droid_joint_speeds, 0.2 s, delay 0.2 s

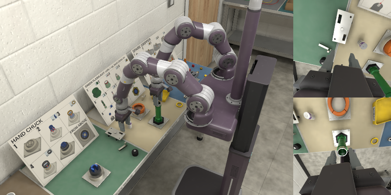R joints -33 27 34 96 0 24 34, 367 10 172, -1 -1 -100, 0 -100 1, 42. L joints 3 46 29 82 1 24 -4, 477 213 102, -1 -1 -100, 0 -100 1, 48. Torso joints 819. Base. Camera -197 1077 1221, 39 -66 -64, -88 -48 -5

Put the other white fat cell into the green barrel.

[0.02, -0.17, -0.04, 0.11, 0.00, 0.10, -0.03, 0.27, -0.15, 0.04, -0.05, -0.07, 0.00, 0.08, 0.15, 0.49, 0.000, 0.000, 0.000, 0.00]
